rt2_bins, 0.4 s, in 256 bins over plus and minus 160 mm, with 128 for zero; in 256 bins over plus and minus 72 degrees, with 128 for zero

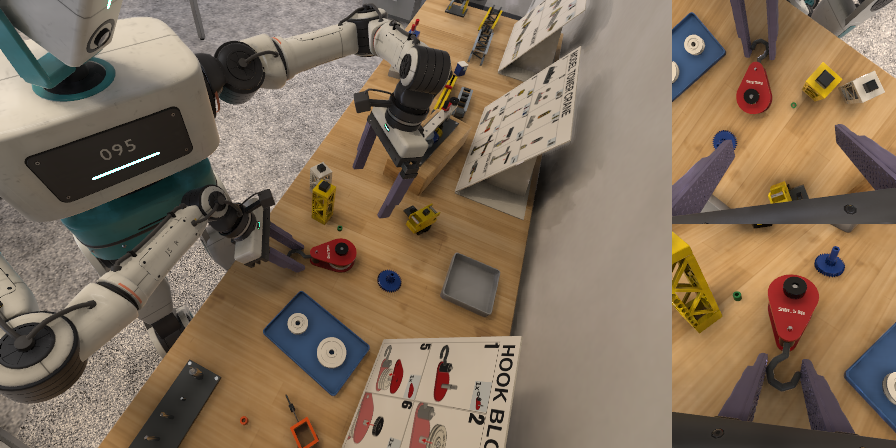R 297 207 19, 33 51 -80, 84 -54 0, 42. L 318 381 173, -3 -18 -98, -95 31 -3, 128. Base. Camera 617 3 725, -40 39 -83, 61 79 8

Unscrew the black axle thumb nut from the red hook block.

0 128 128 128 128 128 128 187 139 99 114 132 119 61 0 128 128 128
